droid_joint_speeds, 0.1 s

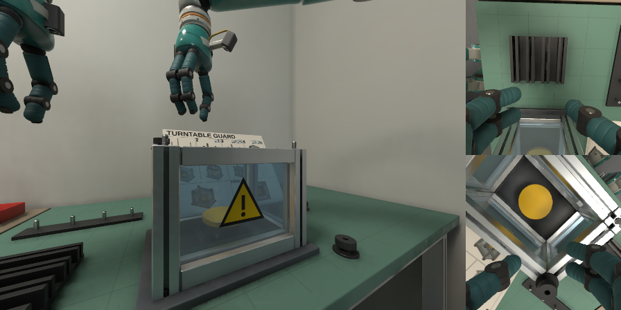R joints 141 47 -91 80 -58 94 96, 500 -48 264, 0 -1 -100, -83 56 -1, 44, tips 0 -31 145, 12 30 147, -12 30 147. L joints 135 72 -86 105 -61 95 70, 448 172 237, 0 0 -100, 99 13 0, 43, tips 0 31 145, 12 -30 146, -12 -30 146. Torso joints 420. Base. Head -17 0. Camera 187 -27 175, 96 -30 0, -30 -96 0

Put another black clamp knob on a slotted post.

[-0.12, 0.27, 0.09, 0.08, -0.12, 0.10, -0.79, 0.65, 0.000, 0.000, 0.000, 0.000, 0.000, 0.000, 0.000, 0.000, 0.000, 0.00, 0.00, 0.00, 0.00, 0.00, 0.00, 0.00, 0.65, 0.000, 0.000, 0.000, 0.000, 0.000, 0.000, 0.000, 0.000, 0.000, 0.000, 0.000, 0.000, 0.00, 0.00, 0.00]
